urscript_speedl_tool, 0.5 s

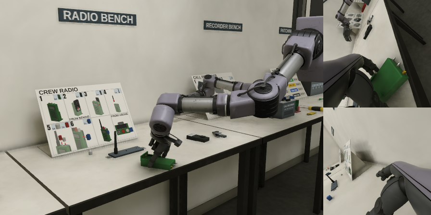R 134 324 1684, -24 50 -83, -96 0 28, 96, tips 15 -12 123, 26 105 124, 5 106 125, -16 106 122, -40 102 103. L -23 406 1076, -39 91 16, -38 0 -92, 85, tips 15 4 125, 25 -96 126, 5 -97 125, -11 -40 66, -27 -37 60. Base. Camera 1229, 0 19 98, 100 1 0

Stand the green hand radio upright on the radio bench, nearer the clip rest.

speedl(in_tool([0.000, 0.000, 0.000, 0.00, 0.00, 0.00]), a=5) # right
rq_move(0) # right
set_thumb([0.000, 0.000, 0.000]) # right
set_index([0.000, 0.000, 0.000]) # right
set_middle([0.000, 0.000, 0.000]) # right
set_ring([0.000, 0.000, 0.000]) # right
set_little([0.000, 0.000, 0.000]) # right
speedl(in_tool([0.000, 0.000, 0.000, 0.00, 0.00, 0.00]), a=5) # left
rq_move(67) # left
set_thumb([0.000, -0.015, 0.000]) # left
set_index([-0.002, 0.015, 0.000]) # left
set_middle([0.000, 0.018, -0.001]) # left
set_ring([0.000, 0.000, 0.000]) # left
set_little([0.000, 0.000, 0.000]) # left
set_base([0.000, 0.000, 0.000])
